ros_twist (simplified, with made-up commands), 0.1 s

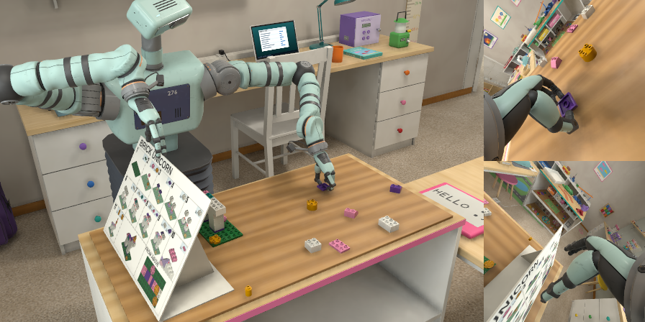R 515 -151 332, 3 0 -100, 100 0 3, 81, tips 13 -10 103, 18 89 104, 3 89 105. L 456 400 17, 2 0 -100, -100 -5 -2, 17, tips 14 -18 90, 14 -59 92, 5 -37 58. Base. Camera 1528 -441 797, -80 41 -45, 47 88 -4

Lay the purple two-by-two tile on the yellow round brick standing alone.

right_twist: {linear: {x: 0.000, y: 0.000, z: 0.000}, angular: {x: 0.00, y: 0.00, z: 0.00}}
right_gripper: {position: 0.081}
right_thumb: {thumb_x: 0.000, thumb_y: 0.000, thumb_z: 0.000}
right_index: {index_x: 0.000, index_y: 0.000, index_z: 0.000}
right_middle: {middle_x: 0.000, middle_y: 0.000, middle_z: 0.000}
left_twist: {linear: {x: 0.061, y: -0.082, z: 0.064}, angular: {x: 0.00, y: 0.00, z: -0.04}}
left_gripper: {position: 0.002}
left_thumb: {thumb_x: 0.000, thumb_y: 0.000, thumb_z: 0.000}
left_index: {index_x: 0.000, index_y: 0.000, index_z: 0.000}
left_middle: {middle_x: 0.000, middle_y: 0.000, middle_z: 0.000}
cmd_vel: {linear: {x: 0.000, y: 0.000}, angular: {z: 0.00}}
